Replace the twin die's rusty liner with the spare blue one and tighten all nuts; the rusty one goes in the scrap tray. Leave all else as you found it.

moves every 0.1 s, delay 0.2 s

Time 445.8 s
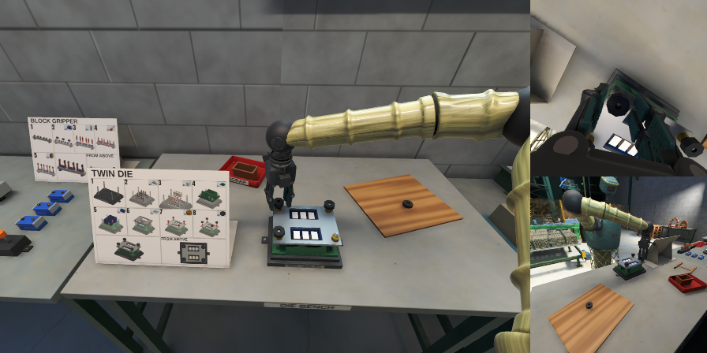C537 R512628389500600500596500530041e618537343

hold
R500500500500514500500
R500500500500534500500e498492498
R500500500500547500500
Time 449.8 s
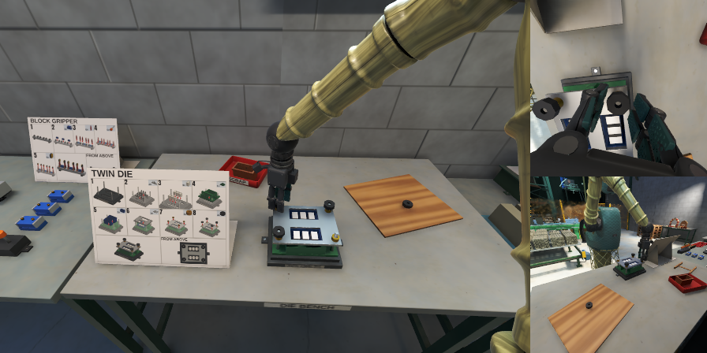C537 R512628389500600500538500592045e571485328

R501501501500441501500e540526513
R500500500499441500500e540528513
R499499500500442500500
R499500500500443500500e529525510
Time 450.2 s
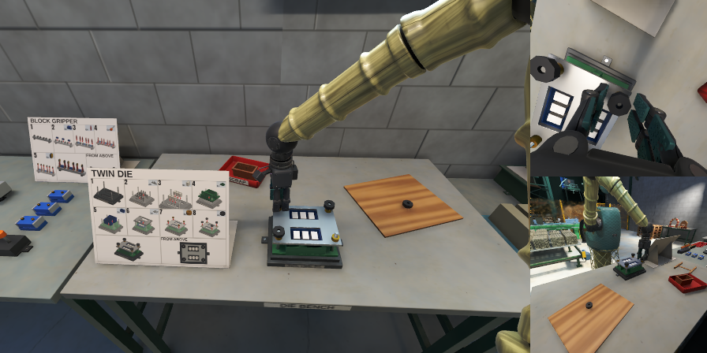C537 R512628389500600500468500595045e587495333

R499500499500444500500
R500500500499444500500e525526508
R500500500499444500500
R500501500500445500500e520524507
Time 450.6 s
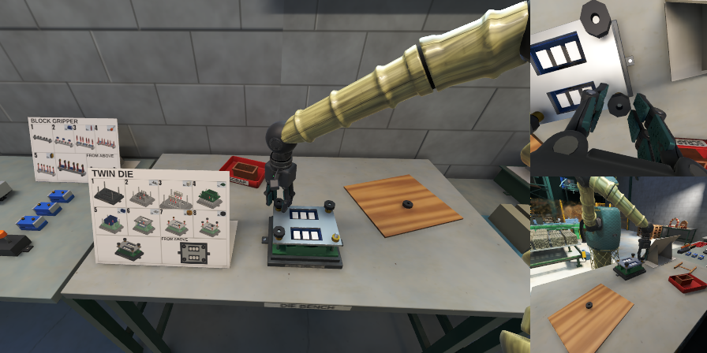C537 R512628389500600500404500528045e598506336

R499500500500446500500
R499500500500446500500e516521506
R499500500500446501500
R500501499500446500500e514520504
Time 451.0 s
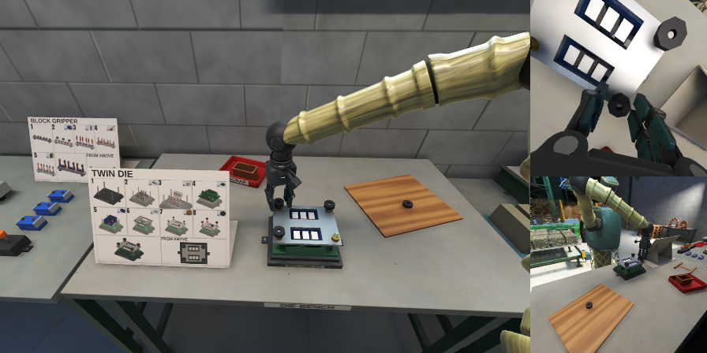C537 R512628389501600500409500459045e606515339

R500500500500447500500
R499500500500447500500e511518504
R499500500500448500500
R500500499500448500500e509516503
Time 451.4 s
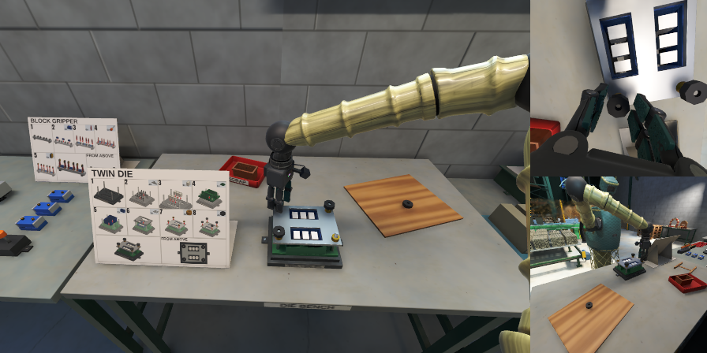C537 R512628389500600500467500406045e611523340

R500500499500448500500
R500500500500449500500e507516503
R499500500500448500500
R499500500500448500500e506514502
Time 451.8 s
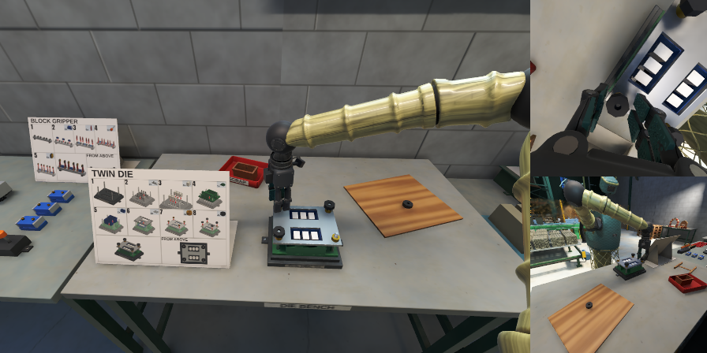C537 R512628389500600500551500414045e614529342

R500500500500448500500
R500500500500448500500e506514502
R500499500500448500500
R499500499500452500500e504512502
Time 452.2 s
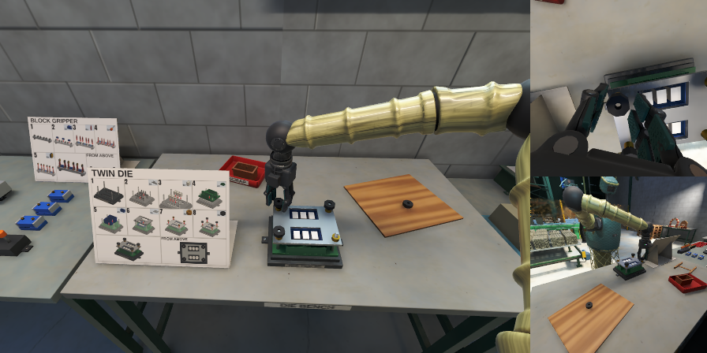C537 R512628389500600500594500465045e617535342

R499500500500464500500
R500500500500477500475
R500500500500489500500
hold
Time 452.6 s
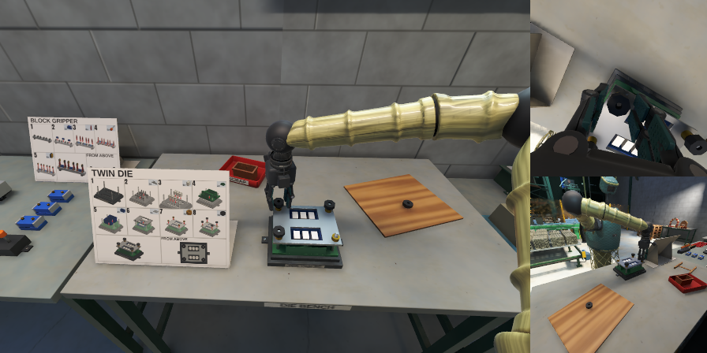C537 R512628389500600500596500529045e618538343

hold
R500500500500505500500
R500500500500523500500e499498500
R500500500500542500500
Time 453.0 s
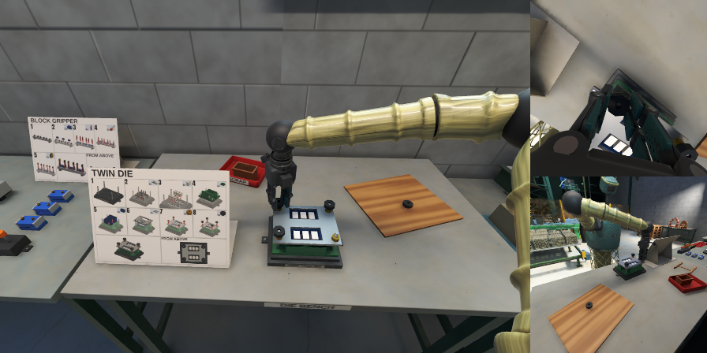C537 R512628389500600500596500530031e618538343

R500500500500550500500e496490499
R500500500500551500500
R501500500500552500500e495489498
R501500500500553500500
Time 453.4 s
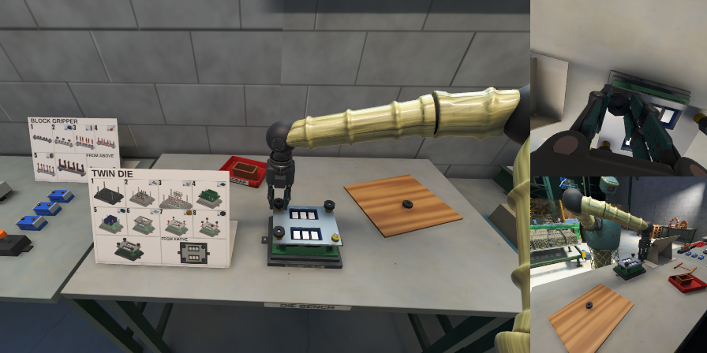C537 R512628389500600500596500472031e617534342

R501500500500553500500e494488498
R501500500500554500500
R501500500500554500500e493485497
R501500500500553499500e492487498
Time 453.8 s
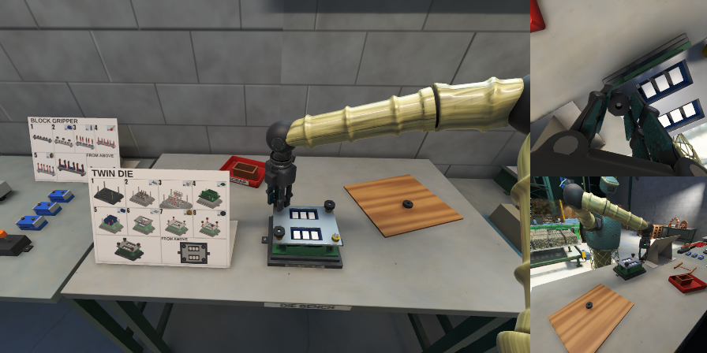C537 R512628389500600500548501412031e614528341

R501500500500553499500
R501500500500554499500e490483497
R501500499500554499500
R501501499500553500500e489482496
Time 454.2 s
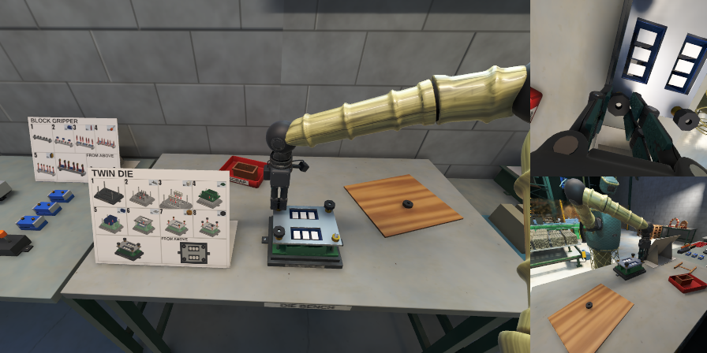C537 R512628389500600501461500408031e611522340

R501501499499553499500
R501501499499554499500e487482496
R501501499500554499500
R501501499500555500500e484480495
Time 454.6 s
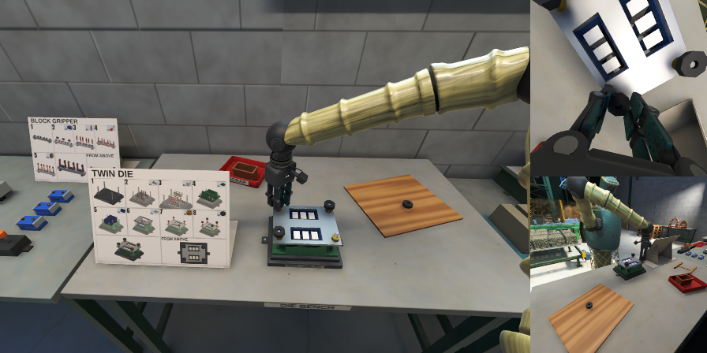C537 R512628389500600500407500464031e605514339

R501501499500556500500
R501501499500556500500e480477493
R501501499500556500500
R501501499500556500500e475477492
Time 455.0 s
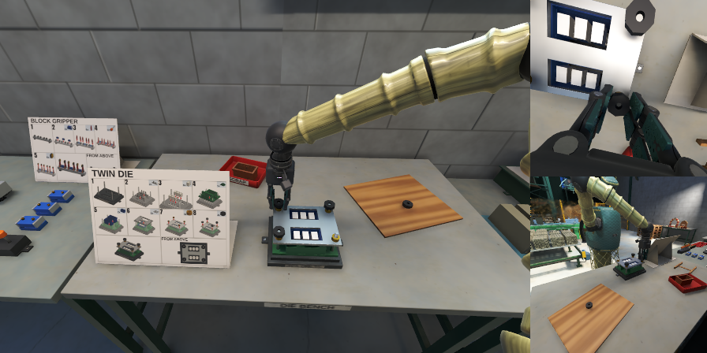C537 R512628389500600500410500544031e597505336

R501501499500556499500
R501501499500556499500e469476491
R501501499500557499500
R501501499499557499500e463476489
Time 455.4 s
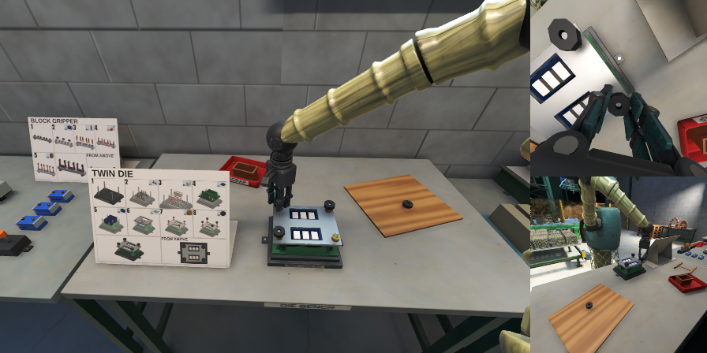C537 R512628389499600500462499593031e586495333

R501501500499551499500
R501501500500530499500e478488494
R501501500500511499500
hold
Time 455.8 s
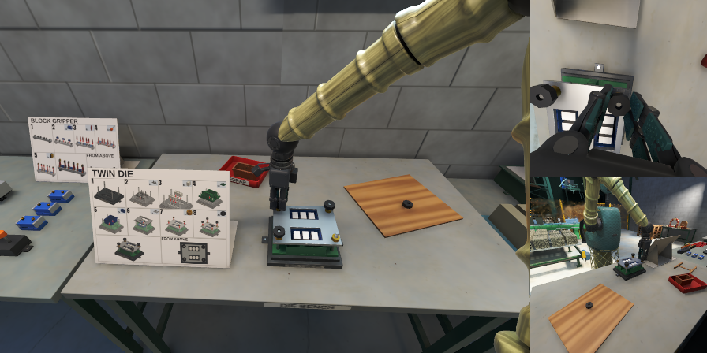C537 R512628389499600500539500592031e574487329

hold
R501501500500499499514
hold
hold
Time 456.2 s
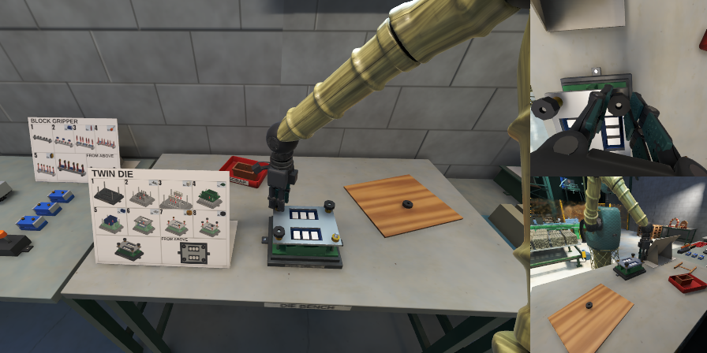C537 R512628389499600500541500591032e573486329

hold
R499499499500494500500
R500499499499473500500
R500500500499451500500e534521511
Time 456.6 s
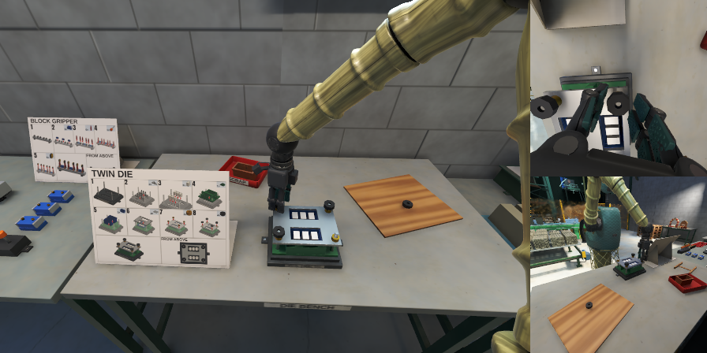C537 R512629389500600500537500593045e574487329

R500501501500442500500e540527513
R500501500500441501500
R499500499500442500500e532526510
R499499500500442500500
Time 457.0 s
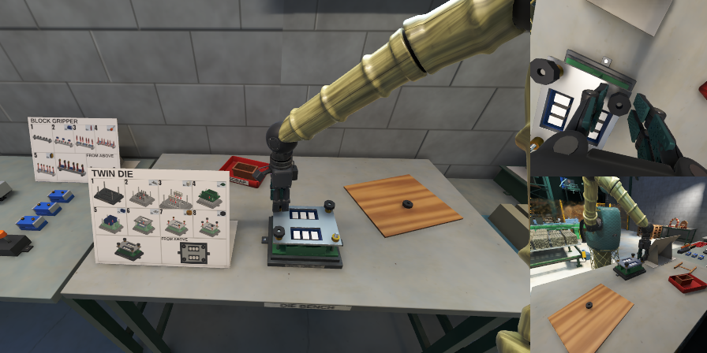C538 R512629389500600500471500596045e588496333

R500500500500443500500e526526509
R500500500500444500500
R499501500499445500500e521524507
R499500500499445500500
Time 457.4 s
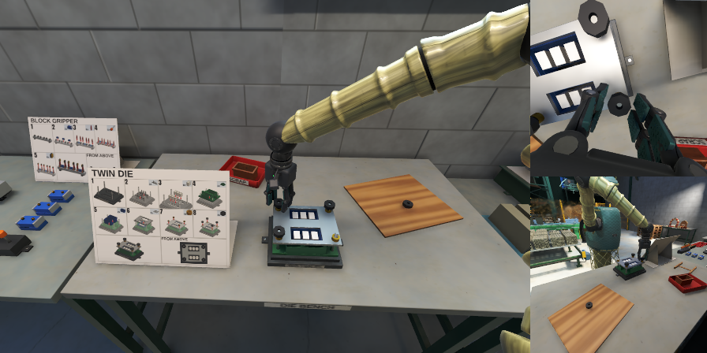C537 R512628389500600500405500530045e599507336

R500500500500445500500e518522506
R500500500500446500500
R499500499500446500500e514520505
R498500499500446500500
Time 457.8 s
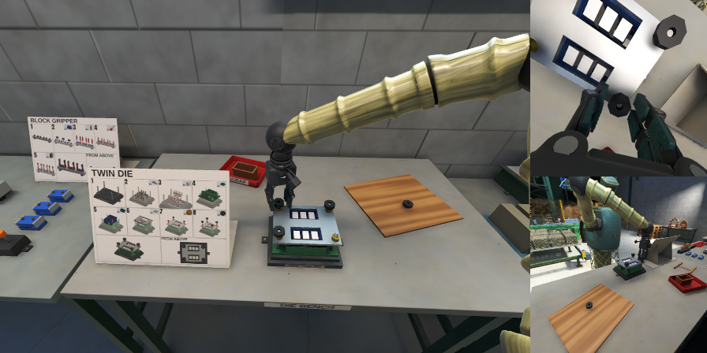C537 R512628389500600500408500460045e606516339

R500500500500446500500e512520504
R500500500500447500500
R500501500499448500500e509518504
R499500500500448500500
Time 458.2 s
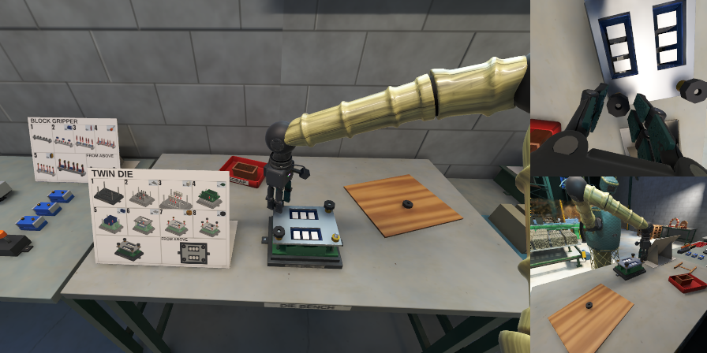C537 R512628389500600500475500403045e611524341

R499500500500448500500e509515502
R499499499500448500500
R500500500499448500500e508514502
R500500500500449500500
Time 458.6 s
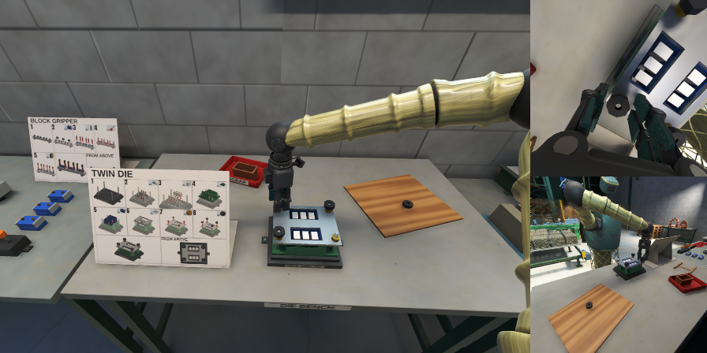C537 R512628389500600500550500413045e614530342

R500501500500449500500e506514502
R499500500500448500500
R500500500500448500500e505513502
R499499499500449500500
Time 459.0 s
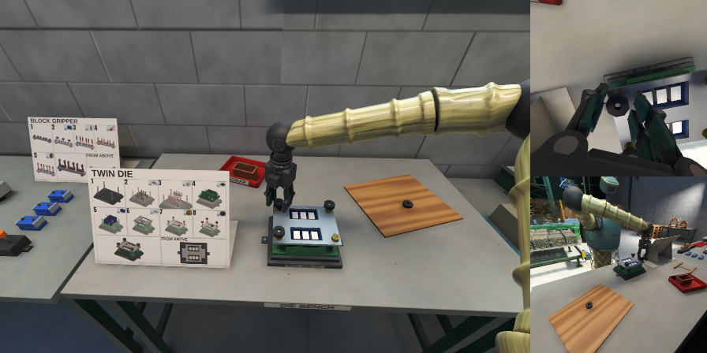C537 R512628389500600500593500463045e617535343

R500500499500459500500e505510501
R500500500500473500475
R500501500499486500500
hold
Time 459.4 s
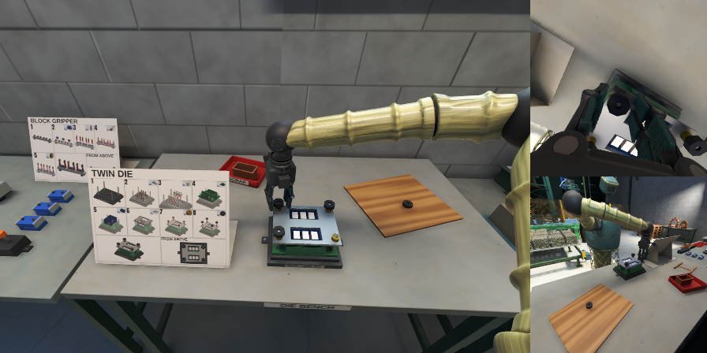C537 R512628389500600500596500529045e619539343

hold
R500499500501502500500
R500500500501517500500
R500500500500537500500e498493499
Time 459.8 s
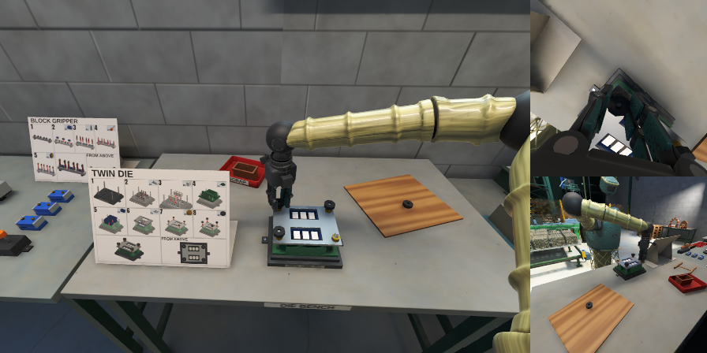C537 R512628389500600500593500536031e618539343

R500500500500549500500e497492499
R500500500500552500500
R501500500500551500500e496489498
R501500500500551500500
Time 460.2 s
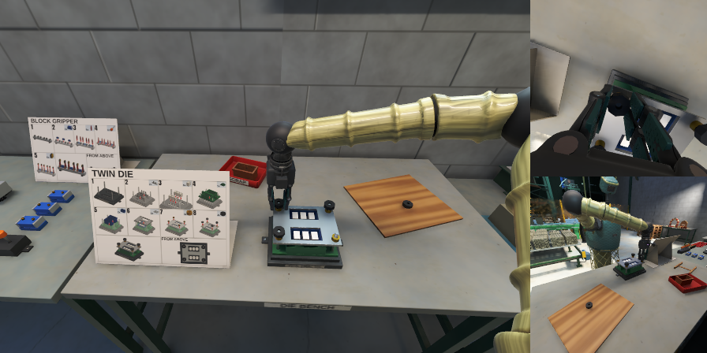C537 R512629389500600500596500472031e617535343

R501500500500552500500e495489498
R501500500500552499500
R501500500500553499500e494487498
R501500500500554499500
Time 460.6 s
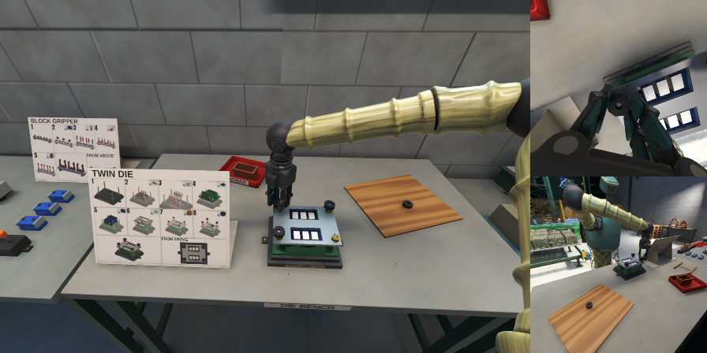C537 R512629389499600500550500413031e615530342

R501500500500554499500e492485497
R501500500500554499500
R501500499500553499500e491484497
R501500499500553499500
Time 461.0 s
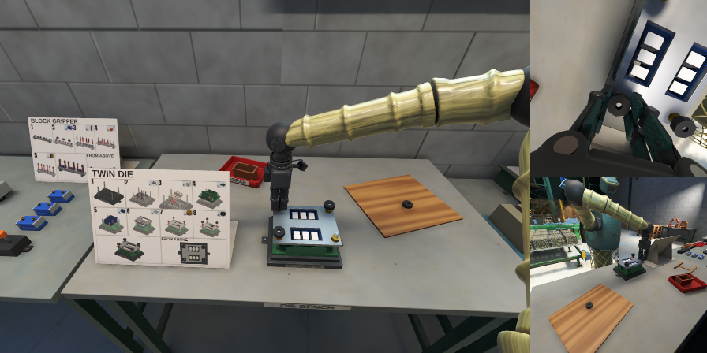C537 R512628389499600500472500404031e611524341

R502500499499554499500e489482496
R501500499499554499500e488482496
R501500499500554499500e487482496
R501500499500554500500
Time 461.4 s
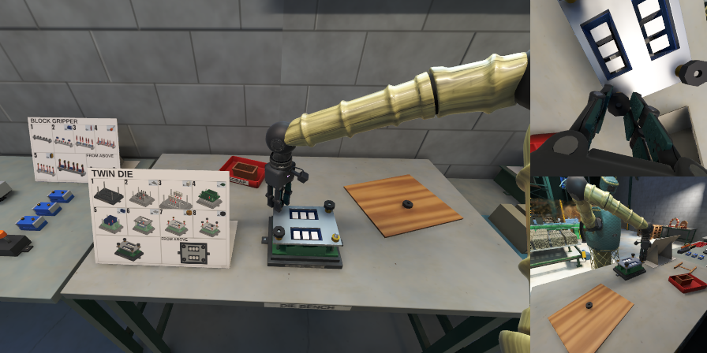C537 R512629389500600500417500444031e607517339

R501500499500554500500e484478494
R501500499499554499500
R501500499499555499500e480477493
R501500499500556499500e479478493
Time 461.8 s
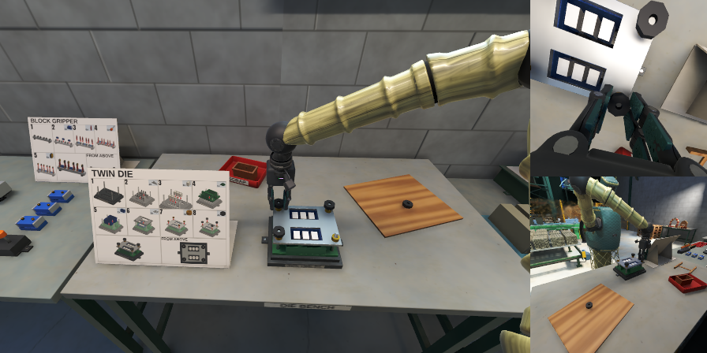C537 R512629389500600500405500531031e600508337

R501500499500556499500
R501500499500556499500e471474491
R501500499500557499500
R501500499500557499500e465475489
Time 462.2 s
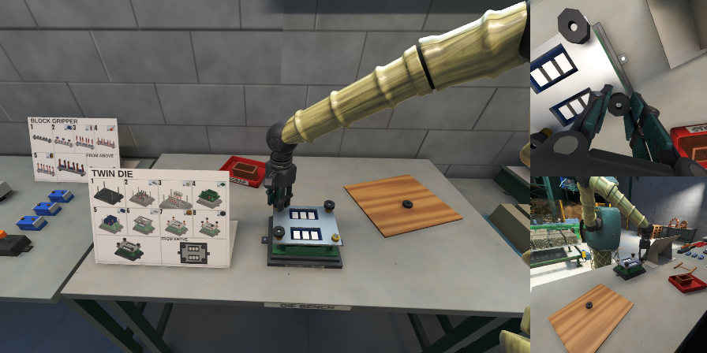C537 R512629389499600500459500591031e590498334

R501500499499556499500
R501500500499541499500e471482492
R501500500499519499500
hold
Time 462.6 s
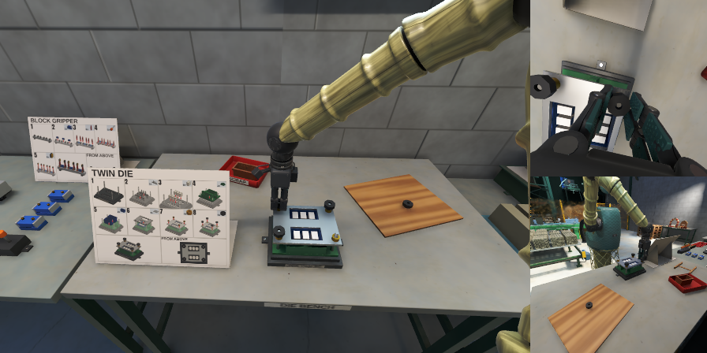C537 R512629389499600500529500596031e577488330

hold
R501500500500500499514
hold
hold
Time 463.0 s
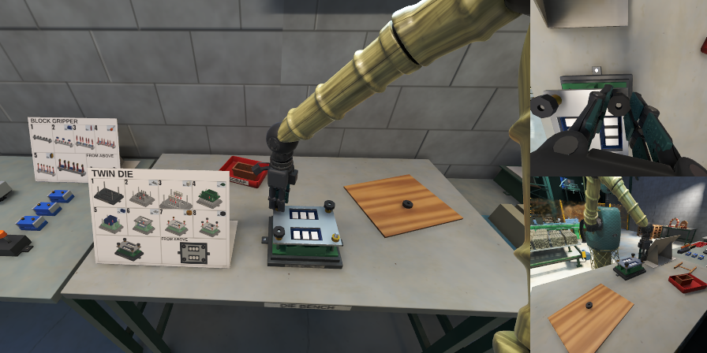C537 R512629389500600500537500593031e575488329

hold
R500500499500494500500
R499500499500473500500e521513507
R500500500499451500500
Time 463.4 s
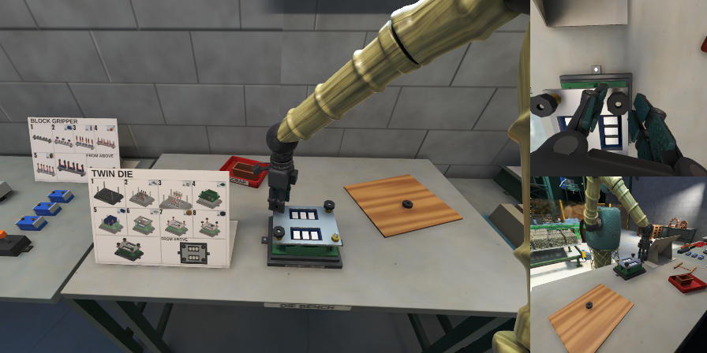C537 R512629389500600500534500594045e575488330

R501500501499442500500e537527512
R500500500500441500500
R498500499500441501500e532527510
R498500499500442500500e529527510
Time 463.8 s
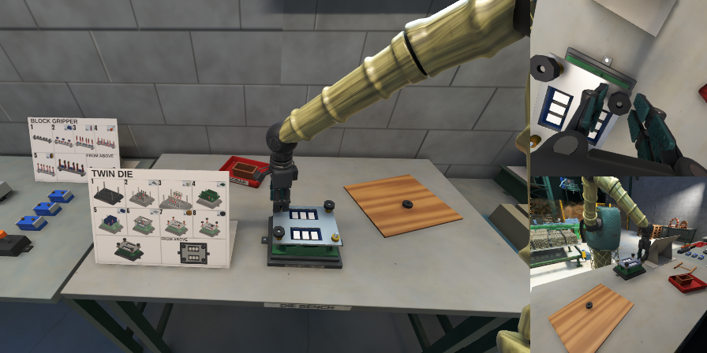C538 R512629389500600500457500590045e589497334

R500501501500444500500
R500500500499446500500e521524507
R499499499500446500500
R500500499500446500500e518522506
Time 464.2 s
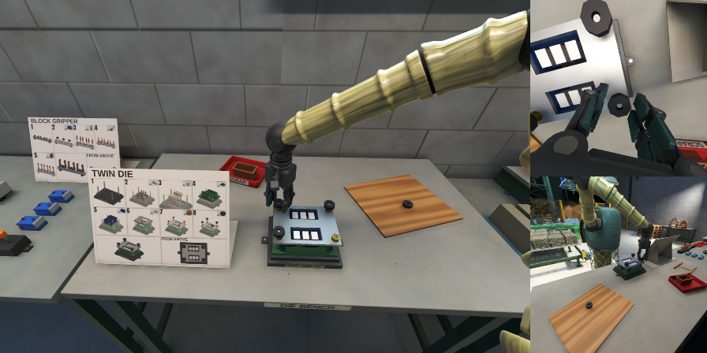C537 R512629389500600500404500528045e600508337

R500500500500446500500
R500501501500446500500e514521505
R499501500500445500500
R499500500500446500500e512519504
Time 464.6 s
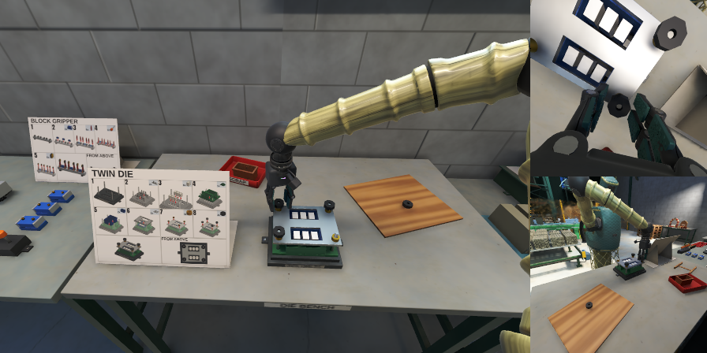C537 R512629389500600500409500459045e607517339

R499499500500446500500
R500500499499447500500e510518504
R500500500500448500500
R500500500500448500500e509516503
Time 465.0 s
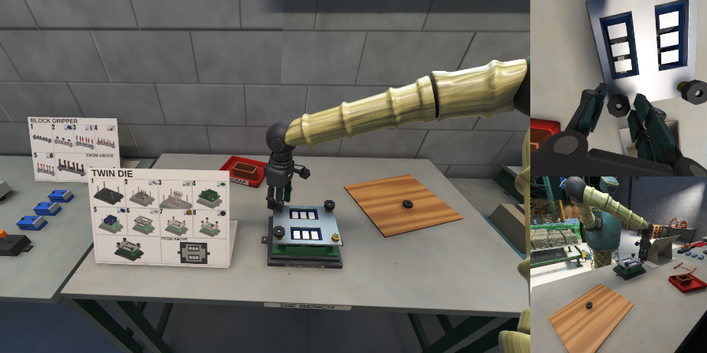C537 R512629389500600500476500403045e612525341

R499500499500448500500
R499500500500448500500e507515503
R499500500500448500500
R500500500500449500500e506514502
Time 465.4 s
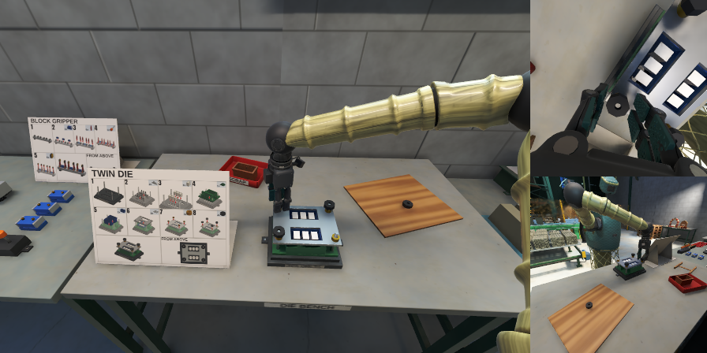C537 R512629389500600500543500410045e615531342

R500500500500448500500
R500500500500448500500e505513502
R499500499500448500500
R499500499500449500500e504512502
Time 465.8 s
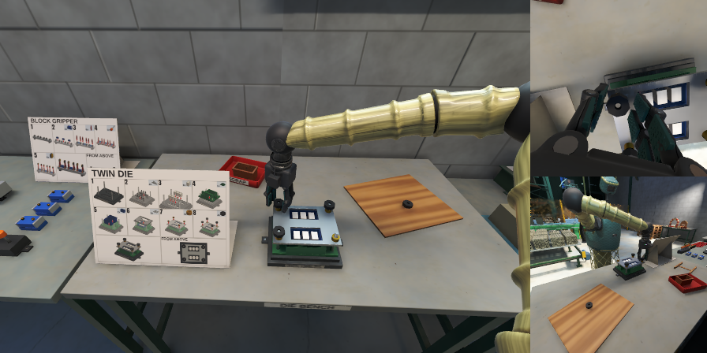C537 R512629389500600500594500465045e617536343

R500500500500458500500
R500500500499472500475
R500499500500485500500
hold
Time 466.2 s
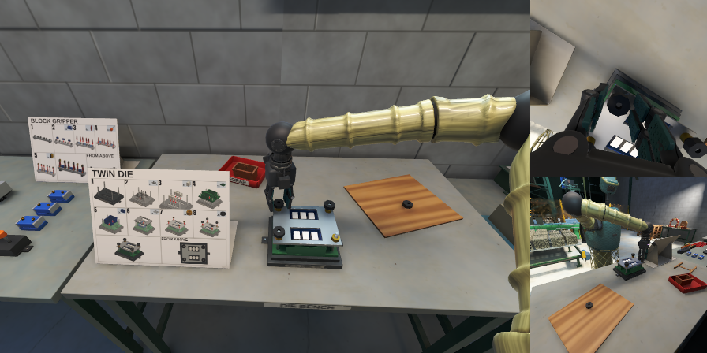C537 R512629389500600500594500535040e618540343

R500500500500499500500
R500500500500501500500
R500500500500516500500e500500500
R500500500500536500500
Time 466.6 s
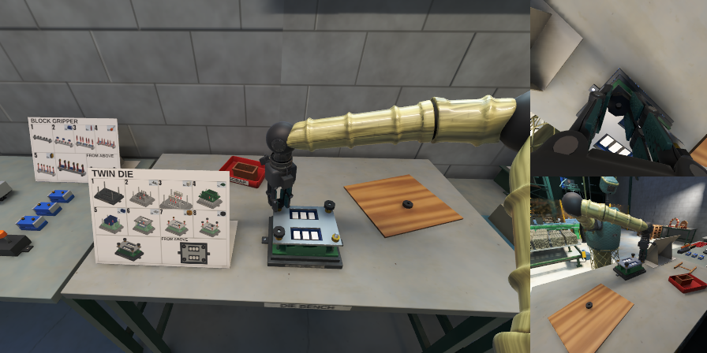C537 R512629389500600500592500539031e619540343

R500500500500547500500e498491498
R500500500500551500500e497491498
R500500500500552500500
R501500500500552500500e495488498
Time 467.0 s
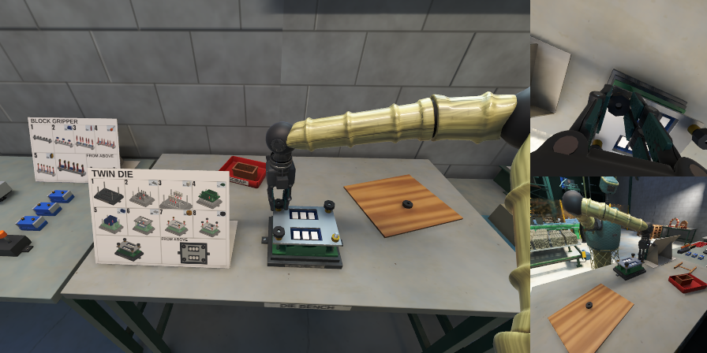C537 R512629389500600500599500487031e618537343

R501500500500553500500e496490498
R501500500500553500500e495489498
R501500500500553499500
R501500500500554499500e493486498
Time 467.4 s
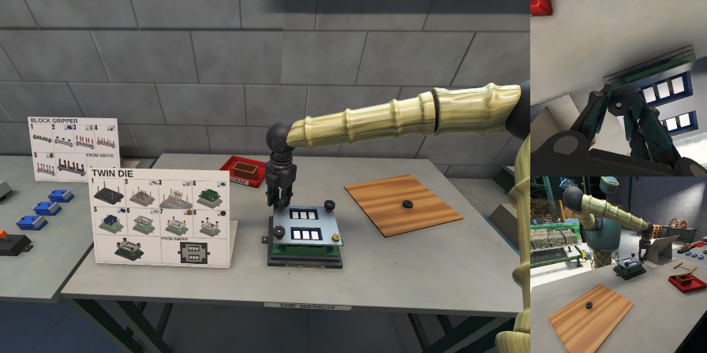C537 R512629389499600500561500421031e615531342

R501500500500554499500
R501500500500553499500e492485498
R501500500500553499500
R501500499500553499500e491484497
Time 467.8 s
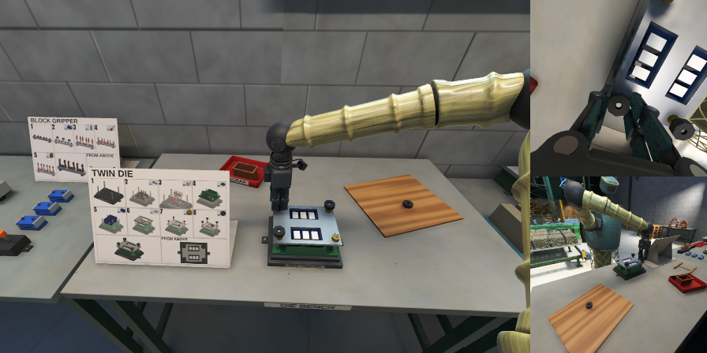C537 R512629389500600500486500401031e612525341

R501500499500554499500
R501500499500554499500e488482496
R501500499500554500500
R501500499499554500500e487481495
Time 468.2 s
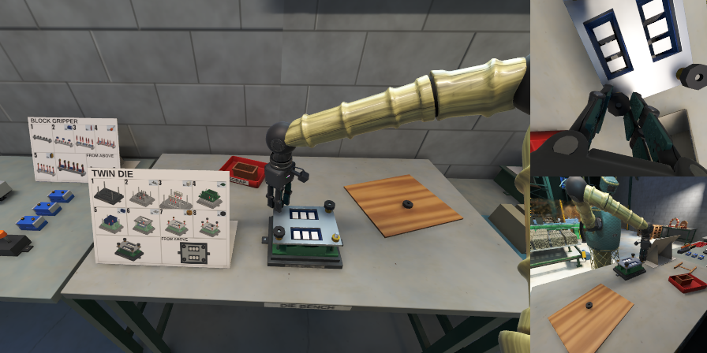C537 R512629389500600501419500441031e608518340

R501500499499555499500e485480496
R501500499500555499500
R501500499500547499500e484481495
R501500499500534499500
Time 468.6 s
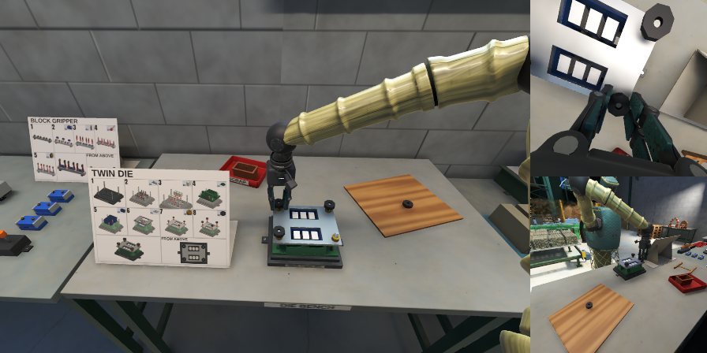C537 R512629389499600500403499525031e601510338

R501500499500520499500
hold
hold
R501500500500503500517
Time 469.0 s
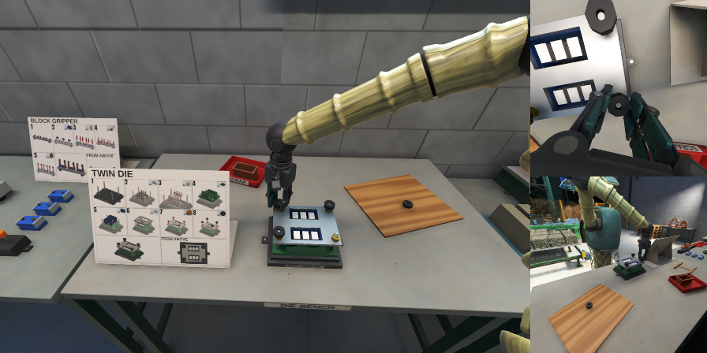C537 R512629389500600500415500552031e598506337

hold
hold
hold
hold
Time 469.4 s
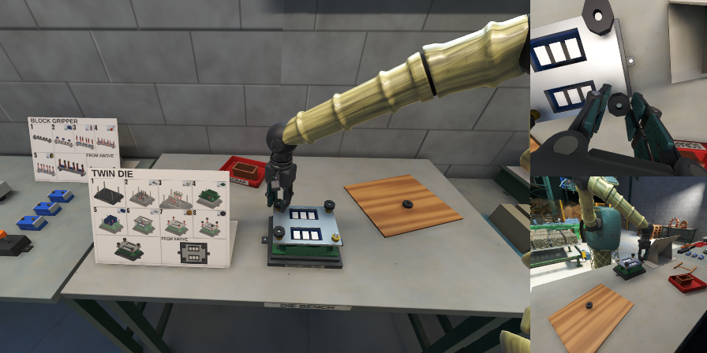C537 R512629389500600500416500554048e598506336

R499494499
R500486499
R504479500500498500500e509495492
R510476502500495500500e515497490
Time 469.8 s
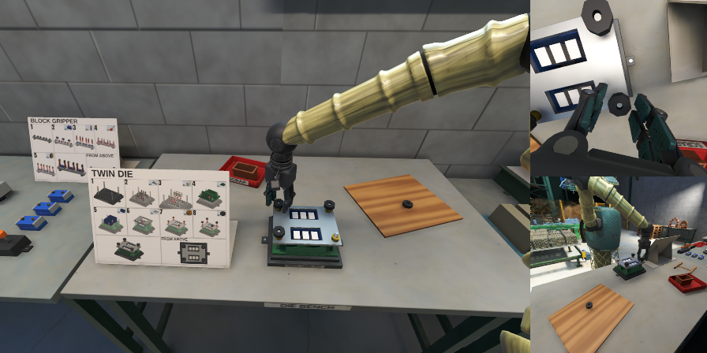C538 R512627389500600500416500555048e598504335

R523483505499490500500e525502489
R536492507499484500500e534510489
R548499509500478500500e543516487
R555501511500475500500e547519484
